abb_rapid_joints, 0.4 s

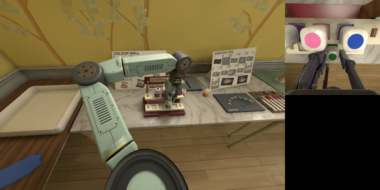R joints -44 107 82 115 70 90 98, 633 -124 113, -3 -1 -100, 16 -99 1, 33. Torso joints 617. Base. Camera 236 7 548, 70 6 -72, 9 -100 0
MoveAbsJ [-43.7,106.7,81.5,114.7,69.7,90.3,98.4], vmax, fine, tool0;
g_MoveTo 33.3;
Set_torso [617.4];
Set_base [0.0,0.0,0.0];

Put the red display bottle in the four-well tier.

MoveAbsJ [-41.3,108.2,80.1,112.2,67.9,91.9,98.4], vmax, fine, tool0;
Set_base [0.0,-0.1,0.0];
